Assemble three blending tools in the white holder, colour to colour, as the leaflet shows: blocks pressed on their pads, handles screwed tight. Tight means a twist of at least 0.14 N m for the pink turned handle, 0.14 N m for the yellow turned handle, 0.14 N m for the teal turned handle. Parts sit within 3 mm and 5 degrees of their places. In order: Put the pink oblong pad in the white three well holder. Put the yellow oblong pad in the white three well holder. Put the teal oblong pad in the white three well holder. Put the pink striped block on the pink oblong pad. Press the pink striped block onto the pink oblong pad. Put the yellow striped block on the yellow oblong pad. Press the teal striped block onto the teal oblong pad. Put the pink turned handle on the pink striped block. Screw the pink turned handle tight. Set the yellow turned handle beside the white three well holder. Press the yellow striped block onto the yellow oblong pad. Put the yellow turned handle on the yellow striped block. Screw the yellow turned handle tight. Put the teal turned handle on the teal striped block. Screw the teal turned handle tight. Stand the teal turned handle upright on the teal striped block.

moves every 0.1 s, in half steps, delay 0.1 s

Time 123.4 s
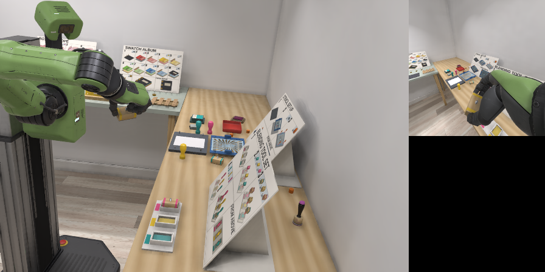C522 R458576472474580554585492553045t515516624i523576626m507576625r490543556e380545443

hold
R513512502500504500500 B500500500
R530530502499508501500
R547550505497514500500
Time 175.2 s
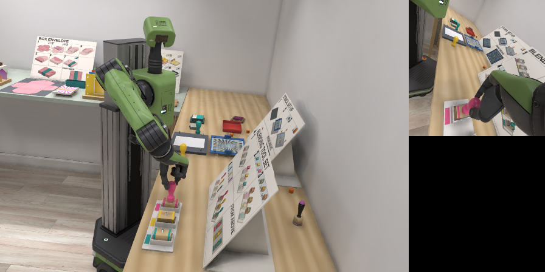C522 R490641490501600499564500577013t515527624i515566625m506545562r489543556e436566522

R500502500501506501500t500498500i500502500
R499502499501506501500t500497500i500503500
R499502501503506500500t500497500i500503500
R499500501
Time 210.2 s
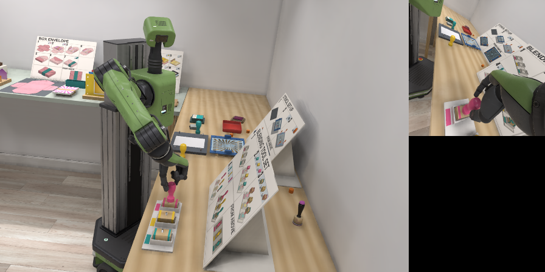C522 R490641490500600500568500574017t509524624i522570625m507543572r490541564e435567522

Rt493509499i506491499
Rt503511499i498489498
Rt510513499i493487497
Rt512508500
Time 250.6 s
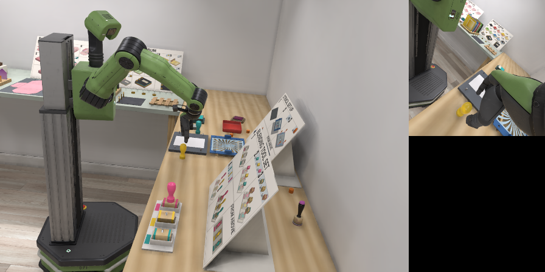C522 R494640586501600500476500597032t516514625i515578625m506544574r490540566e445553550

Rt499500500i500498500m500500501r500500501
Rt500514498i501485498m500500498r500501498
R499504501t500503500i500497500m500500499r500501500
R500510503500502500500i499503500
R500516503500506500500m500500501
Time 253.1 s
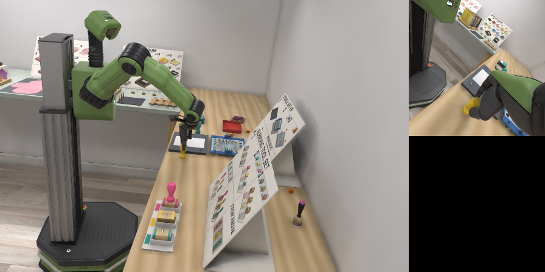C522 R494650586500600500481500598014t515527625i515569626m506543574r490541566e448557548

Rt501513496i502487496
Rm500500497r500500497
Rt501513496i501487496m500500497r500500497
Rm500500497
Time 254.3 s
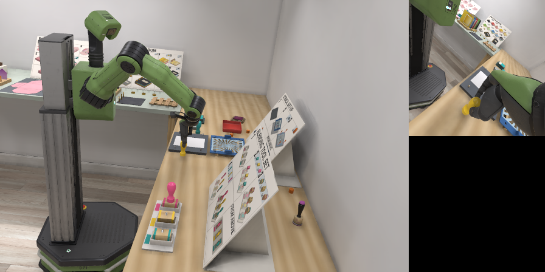C522 R494646586500600500481500598012t515529624i515567625m506544564r490542557e447556548

R543448461496496496500
R556454440496494496500
R561454430494494497500
R554450429494494497500
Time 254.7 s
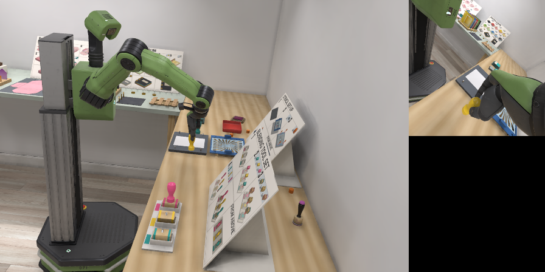C522 R505633575503600498478503598012t515529624i515567625m506545563r490543556e448555550

R547442433493492496500
R538438439493492496500
R532440441493492496500
R524448450494492497500
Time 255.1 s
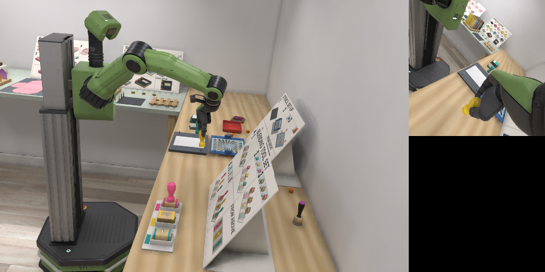C522 R513621561507600494473507596012t515529624i515567625m506545563r490543556e452557553

R515462464496494499500
R509478480
R504490493
hold
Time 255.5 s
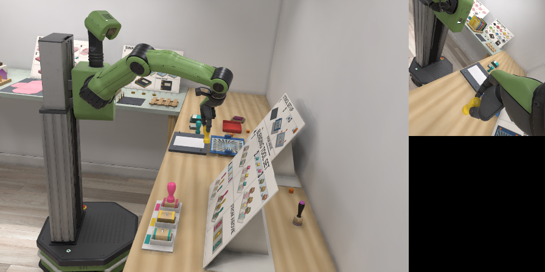C522 R515616556508599493470509595012t515529624i515567625m506545563r490543556e454558554

hold
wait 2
B500500499
B505500492
B513500477
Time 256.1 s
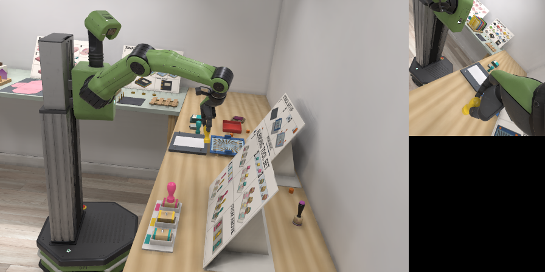C522 R515615556508599492471510595012t515529624i515567625m506545563r490543556e454558554

B522499459
R504502496 B530498444
B536498434
B539497428
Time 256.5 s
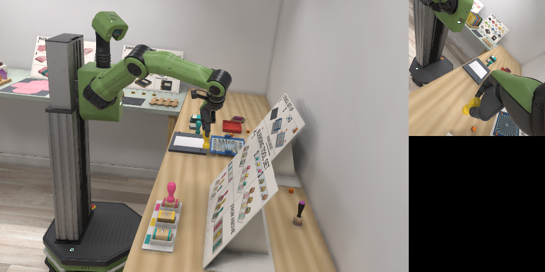C522 R514615537506599491485510598012t515529624i515567625m506545563r490543556e453558544

B540497425
R499500499t500509498i501491499m500501499 B540497427
R499500499t500506498i501495499m500501500r500500501 B536498436
Rt500506499m500500501r500500502 B530498446
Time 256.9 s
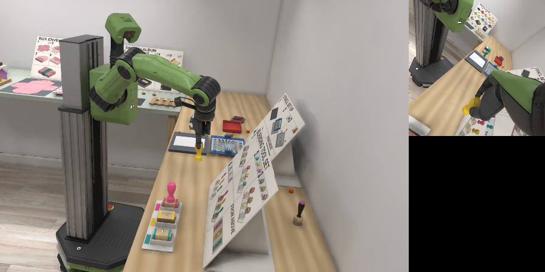C522 R507616514505599490503509600012t515529624i515568625m506545563r490543556e450558534

R500498503m500499502 B523499459
Rm500499502 B514499475
R500498503 B508499489
R501498504 B513499486
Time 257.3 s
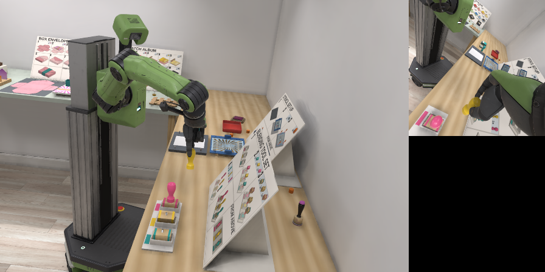C522 R502616501504599490514509599013t515529625i515568625m506544565r490543557e446558526

B527499471
R504502499500500500500m500500501r500499501 B543498453
R504506493 B553497443
B556496438
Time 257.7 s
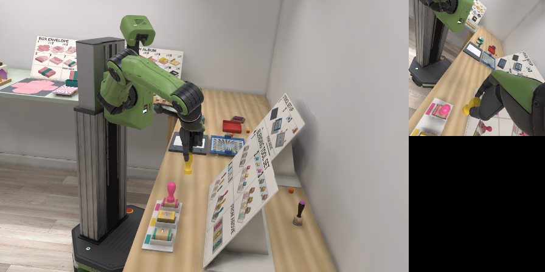C522 R500616486502599489526510596012t515529625i515568625m506544566r490542558e447558517

B553497442
B543498454
B530499469
B513499485
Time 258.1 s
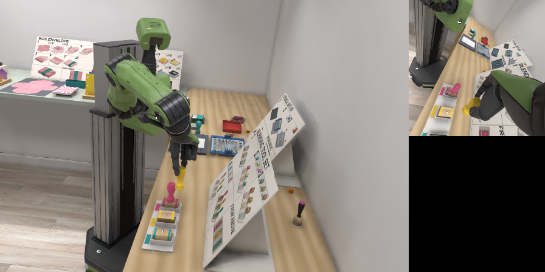C522 R496616467501599490539509592012t515529625i515568625m506544566r490542558e447558506

R500496506
hold
hold
hold
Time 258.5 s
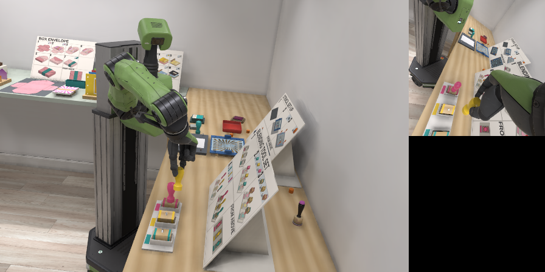C522 R495615468501599489539510591012t515529625i515568625m506544566r490542558e448558506

hold
hold
hold
hold
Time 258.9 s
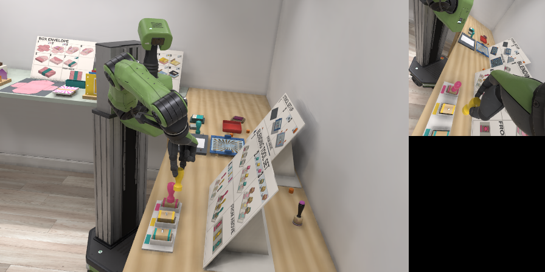C522 R495615468501599489539510591012t515529625i515568625m506544566r490542558e448558506

R500500500
hold
R499502499500504500500 B500500500
R496510493501510499500
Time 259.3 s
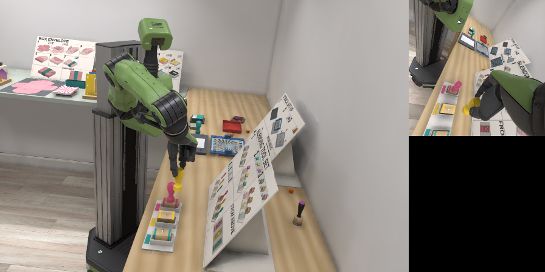C522 R495616468501599489540510591012t515529625i515568625m506544566r490542558e447558506

R490520484503518500500
R482528476504526499500
R479536473507532499500
R476542473507536499500
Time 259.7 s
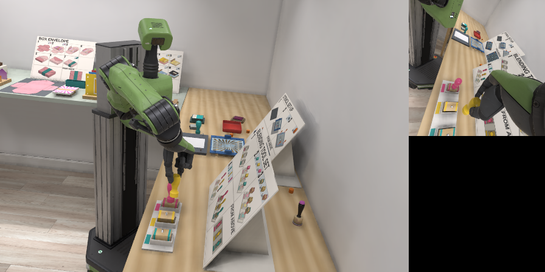C522 R492621463500600492555506583012t515529625i515568625m506544566r490542558e443562503

R478542474507536499500
R479538476509534497500
R482530481507528499500
R489520488506520500500
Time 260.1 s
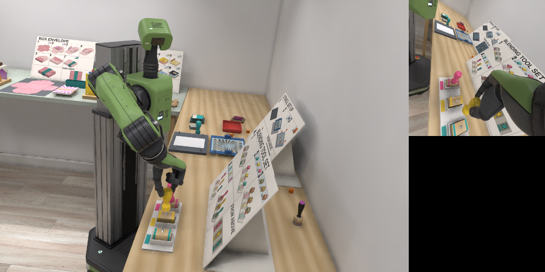C522 R487629459500600499574501568012t515529625i515568625m506544566r490542558e436567500

R494512494503512500500
hold
hold
Rt501506498
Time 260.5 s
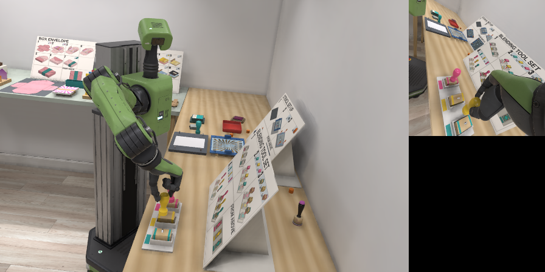C522 R487631458500600500577500564012t515529625i515568625m506544566r490542558e434568499

hold
hold
hold
R499500501
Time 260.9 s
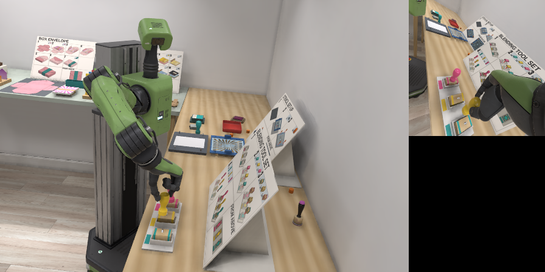C522 R487631458500600500577500564012t516529624i515568625m506544566r490542558e434568499

hold
R499500501500500500500
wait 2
B499500501
B490500509
B476500522
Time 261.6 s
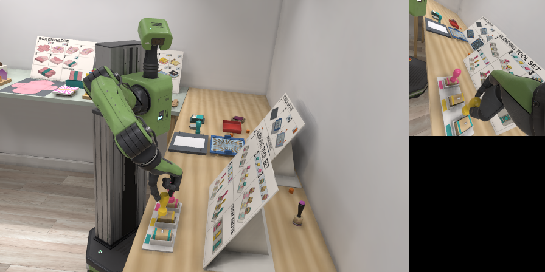C522 R487631458500600501577500564012t516529624i515568625m506544566r490542558e434568499

R499496504 B464499532
B464499531
R500498503 B474500522
R503504497
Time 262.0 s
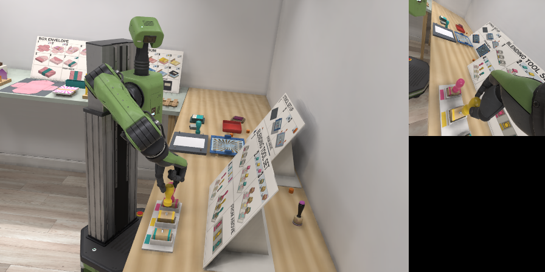C522 R489630470500600500571500571012t516529624i515568625m506544566r490542558e434568505

hold
hold
hold
hold
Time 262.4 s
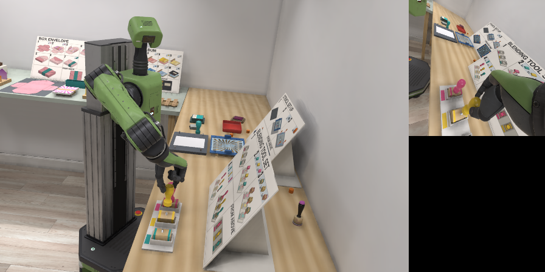C522 R489631470500600500571500571012t516529624i515568625m506544566r490542558e433568506

hold
hold
R499508499501504499500 B500500500
R497516497503508497500
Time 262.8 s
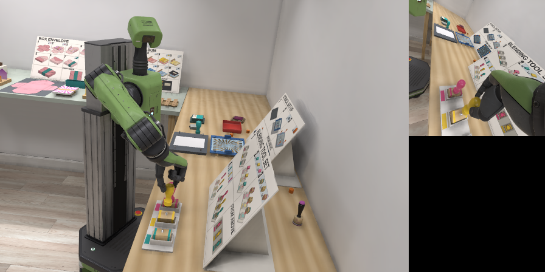C522 R489631470500600501571500571012t516529624i515568625m506544566r490542558e433568506

R497524497503512494500
R500526500503512494500
R501522501504510496500
R501514501503508497500e487506496
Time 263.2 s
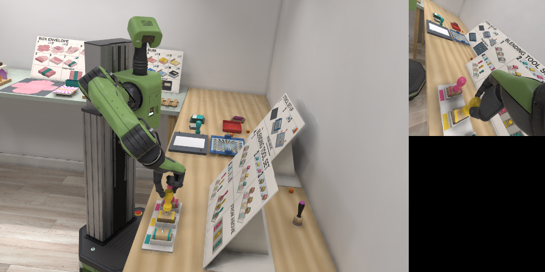C522 R489636470503600503576496565012t516529624i515568625m506544566r490542558e429570505

hold
Rt501506499i501493499
Rt501505499
hold
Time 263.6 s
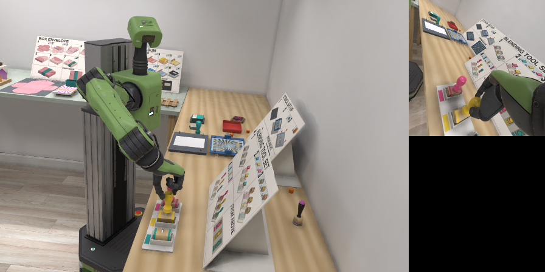C522 R489637470504600503578495563012t516529624i515568625m506544566r490542558e428571504

R500500500
R500502500t500506499
R500506500499500499500
hold
hold
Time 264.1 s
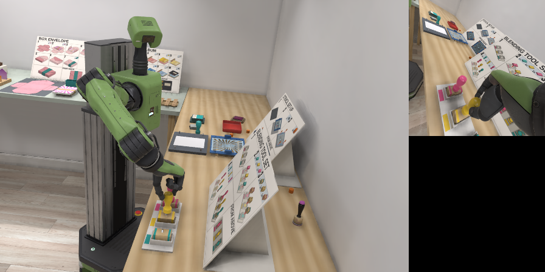C522 R489638470505600503578494563013t516528624i515568625m506544566r490542558e427571504

hold
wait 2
R499502499
R499504499499498499500
hold
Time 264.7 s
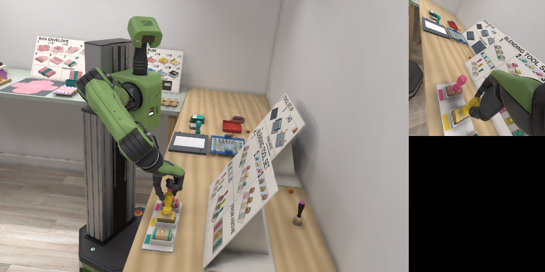C522 R489638470505600503578494563013t516528624i515568625m506544566r490542558e427571504

R501506499499498499500t500507498i500493498
R501508499t501509498i501491498m500500499r500501499
R499510499t501510498i501490498m500500498r500501498
R499508499t500508498i501492498
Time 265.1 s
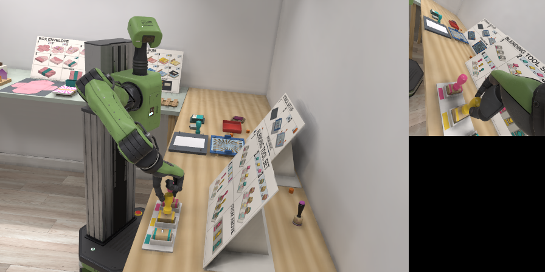C522 R489639470506600502577494564012t516529624i515567625m507544566r490542558e427572504

R499508499t500506499i501493499
R500506500500502500500t499501500r500500501
R500506500t499502500i500499500r500500501
R500498500500500500500t499499501i499500501m500499510r500497509
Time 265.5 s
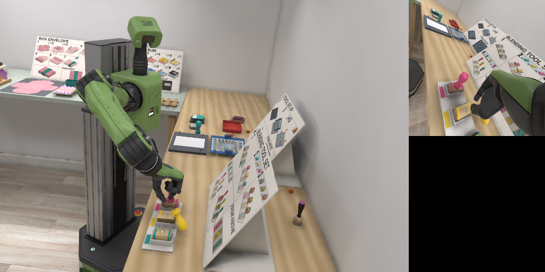C522 R488641469506600502577494563001t516536623i516560624m507544564r490543557e427572504

R500496500500498500500t499500501
Rt500501501i500499501
Ri500497501
Rt500503500i500496500
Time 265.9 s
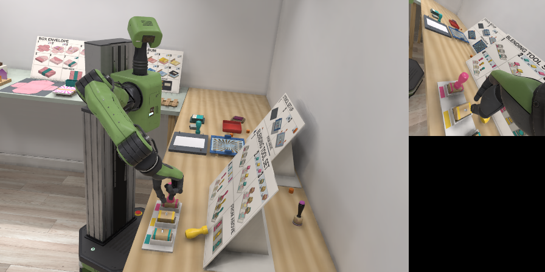C522 R488641469506600502577494564000t515537624i516560625m507543574r490540565e427572504

Rt500504500i501495500
Ri501494500
R500494500499498499500t500490500i499508500
R496482496499494496500t500480500i499518499
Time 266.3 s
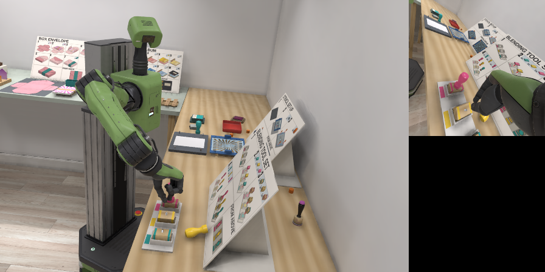C522 R488641469506600502577494564000t515540624i516555626m507543574r490540566e427572504

R489464491495486491500t500479500i499520499
R482444490493478487500
R475430488492474483500
R469424488490472481500
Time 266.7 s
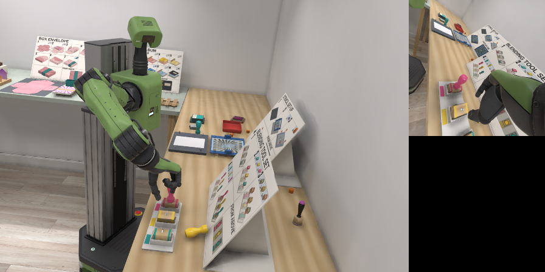C522 R486632467513599499568492573025t515519624i515575625m507543574r490540566e425571505

R465426489490470481500
R465426492489470483500
R465428495489470483500
R463430499490472481500
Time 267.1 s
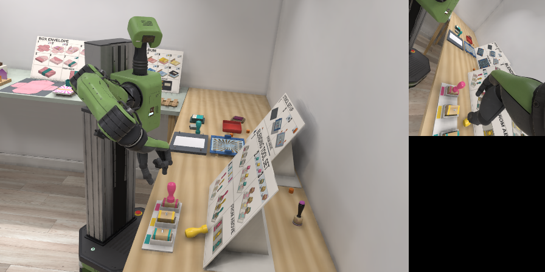C522 R479616465528596496550489586026t515518624i515575625m507543574r490540566e422568506

R466442502492478483500
R474458502495484489500
R484476501497490494500
R494490503
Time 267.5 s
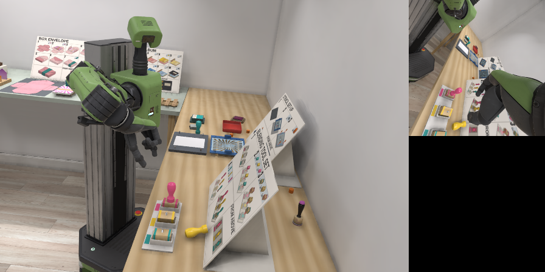C522 R473605465538592495536490593026t515518624i515575625m507543574r490540566e420567507

R499498501500498500500
hold
hold
B503500502
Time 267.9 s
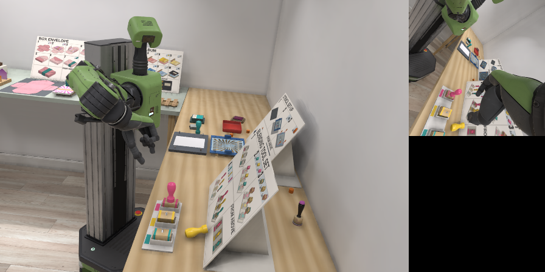C522 R473604465539592496534490593026t515518624i515575625m507543574r490540566e420567507

B515500508
R503500500 B531500516
B545501523
R514504497 B551501528
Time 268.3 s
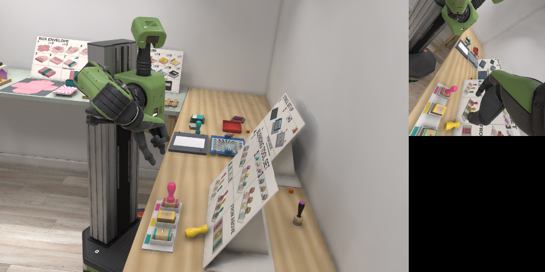C522 R489604462539592497531490595026t515518624i515575625m507543574r490540566e435567501

B551501527
B542501522
B528501515
R493498501
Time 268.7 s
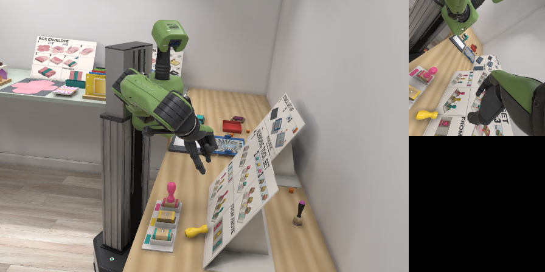C522 R516604459539592500525490596026t515518624i515575625m507543574r490540566e456567496

R490496501
hold
hold
hold
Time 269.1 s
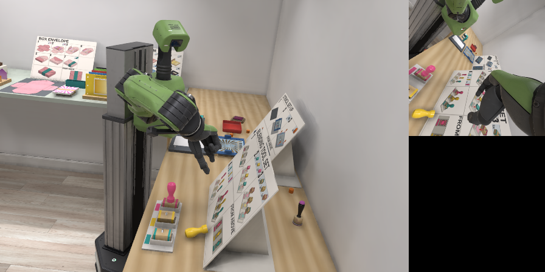C522 R516604459539592500524490596026t515518624i515575625m507543574r490540566e459567494

hold
hold
hold
hold
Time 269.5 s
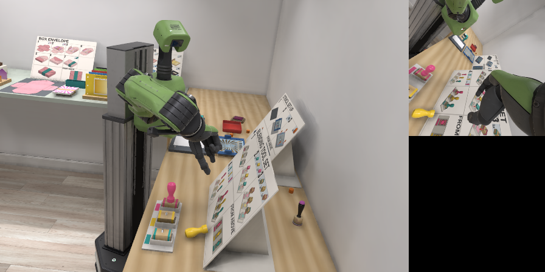C522 R516604459539592500524490596026t515518624i515575625m507543574r490540566e459567494

R497514497500496497500
R494530494499490493500
R489556488497484489500
R486578486498478483500
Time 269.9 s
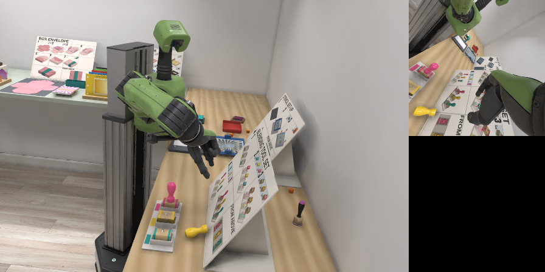C522 R515608458542591501519490598026t515518624i515575625m507543574r490540566e459568494

R480590485496474479500
R475592488495474477500
R470590492496476476500
R466588497496476476500
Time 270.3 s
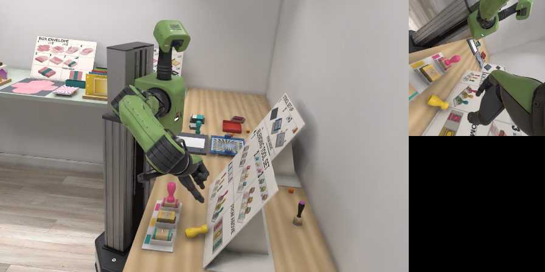C522 R511627455555583508500491600026t515518624i515575625m507543574r490540566e457578490

R467582501496478476500
R470574504495480477500
R474560505496484482500
R477546505496488484500
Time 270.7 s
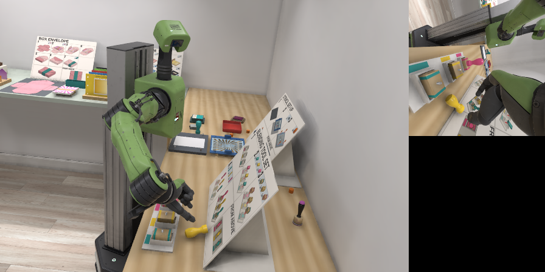C522 R505643456567573515483495598026t515518624i515575625m507543574r490540566e453588487

R484534504497492489500
R490524504499494493500
R494512503499498496500
hold
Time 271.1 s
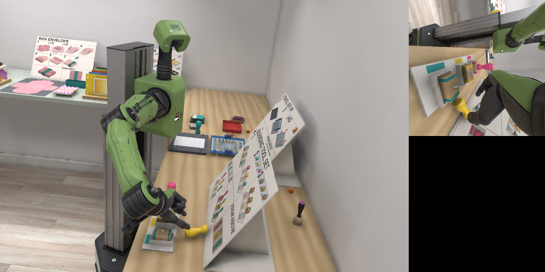C522 R502649457571568518478498597026t515518624i515575625m507543574r490540566e450592486

R500500500500500500500
hold
R501500501
R504510501499500504500
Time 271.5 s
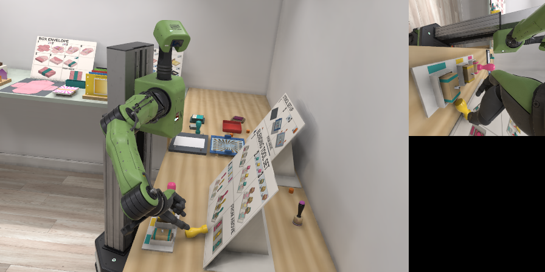C522 R502650457572567518478498597026t515518624i515575625m507543574r490540566e450592486

R508522503497502506500
R513528504496502507500
R514528503496502507500
R514528503494502508500
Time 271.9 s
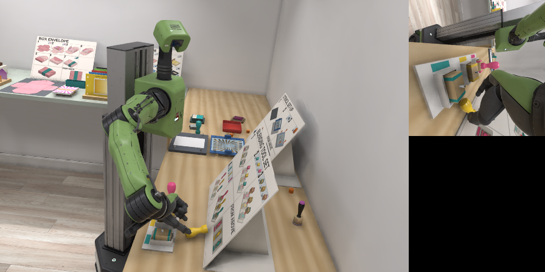C522 R504654457569571516479499598026t515518624i515575625m507543574r490540566e451592486

R511528503494502508500
R511524503494502508500
R508520503496500507500
R506510503497500506500
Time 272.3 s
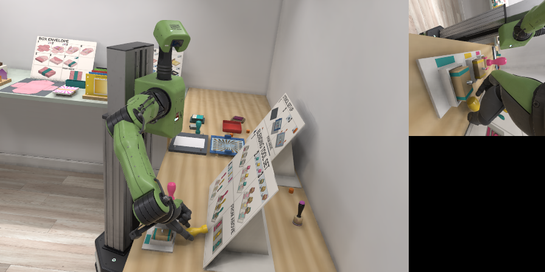C522 R506660458565575513480501598026t515518624i515575625m507543574r490540566e454592486

R503504500
R500500500
Rt500504500i500497500
Rt500505500i500496500
Rt500505500i500496500
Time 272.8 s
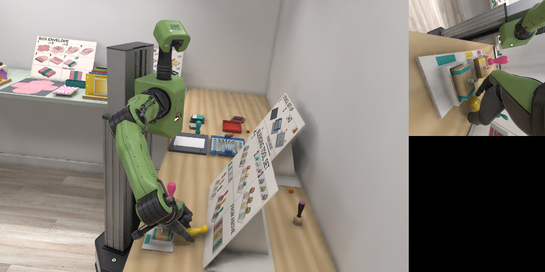C522 R507661458564576512480502598025t515518624i515575625m507543574r490540566e456592486

Rt500504500i500496500
Rt500504500i500496500
Ri500496500
Rt500503500i500496500
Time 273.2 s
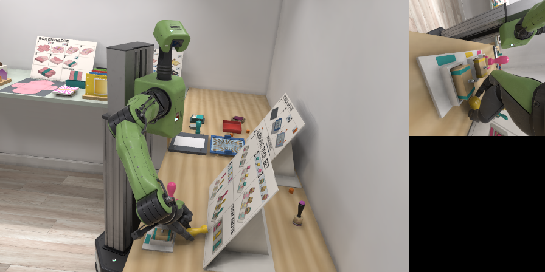C522 R507661458564576512480502598017t515524624i515570625m507543574r490540566e455592486

Rt500504500i500496500
Ri500498500
Rt500502499i500497499
Rt500506498i501492498m500500498r500501499
